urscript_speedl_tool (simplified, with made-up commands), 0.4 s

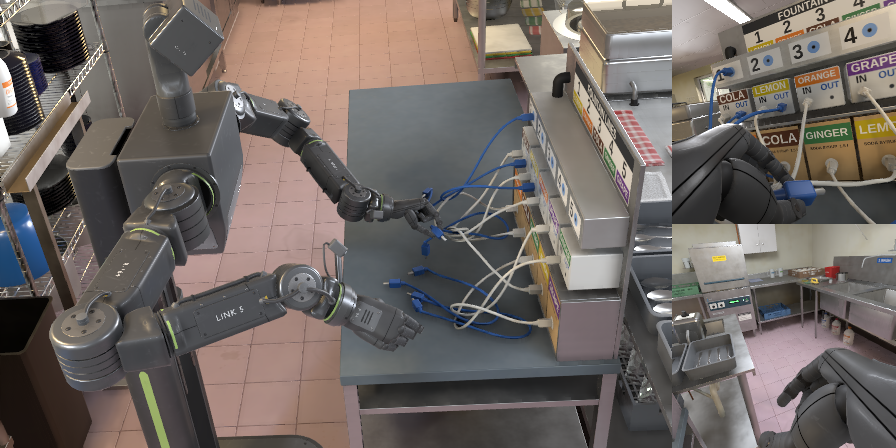R 39 817 936, 47 71 53, 75 0 -67, 15, tips 12 20 105, 13 59 106, 5 36 62, -8 33 55, -18 32 50. L 139 1041 1514, 61 73 -31, -77 44 -47, 5, tips 13 -27 104, 14 -50 105, 6 -38 52, -9 -35 47, -18 -36 42. Base. Camera 1178, -5 55 83, 100 9 0

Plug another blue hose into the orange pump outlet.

right: speedl(in_tool([0.000, 0.000, 0.000, 0.00, 0.00, 0.00]), a=5)
right: rq_move(208)
right: set_thumb([0.000, 0.000, 0.000])
right: set_index([0.000, 0.000, 0.000])
right: set_middle([0.000, 0.000, 0.000])
right: set_ring([0.000, 0.000, 0.000])
right: set_little([0.000, 0.000, 0.000])
left: speedl(in_tool([0.061, -0.018, -0.008, 0.13, 0.15, -0.58]), a=5)
left: rq_move(255)
left: set_thumb([0.000, 0.000, 0.000])
left: set_index([0.000, 0.000, 0.000])
left: set_middle([0.000, 0.000, 0.000])
left: set_ring([0.000, 0.000, 0.000])
left: set_little([0.000, 0.000, 0.000])
set_base([0.000, 0.000, 0.000])
